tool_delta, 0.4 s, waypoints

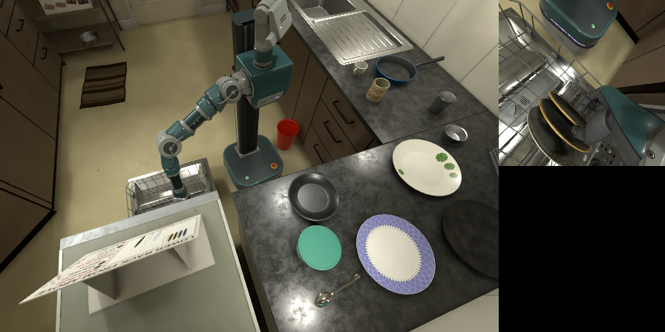R -329 1318 423, -40 89 -20, 80 45 40, 29, tips 15 24 124, 21 67 125, 4 68 125, -12 68 122, -28 70 109. Base. Camera 1729, 1 88 48, 100 -1 0

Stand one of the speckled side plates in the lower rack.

R508475351497502505499t500502500i500501500m500500500r500500500l500501499 B500500500
